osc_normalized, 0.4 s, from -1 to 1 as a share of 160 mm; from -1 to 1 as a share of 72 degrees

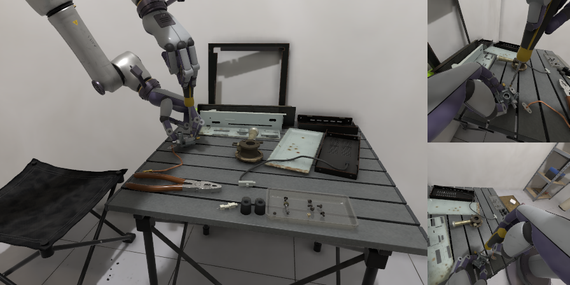R 584 21 182, 21 2 -98, -27 -96 -8, 14, tips 13 36 136, 24 69 138, 5 63 137, -11 28 71. L 602 62 23, -30 -55 -78, -88 48 0, 31, tips 17 -29 136, 24 -73 137, 5 -78 137, -11 -28 70. Camera 145 -487 320, 66 63 -40, 69 -72 -1

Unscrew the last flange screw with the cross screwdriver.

[0.005, -0.006, -0.040, 0.000, 0.000, 0.000, 1.00, 0.000, 0.000, 0.000, 0.000, 0.000, 0.000, 0.000, 0.006, 0.005, 0.000, 0.000, 0.000, 0.000, 0.000, 0.000, 0.000, 0.000, 0.000, 0.71, -0.004, 0.006, 0.001, 0.000, 0.000, 0.000, 0.000, -0.006, 0.006, 0.000, 0.000, 0.000]
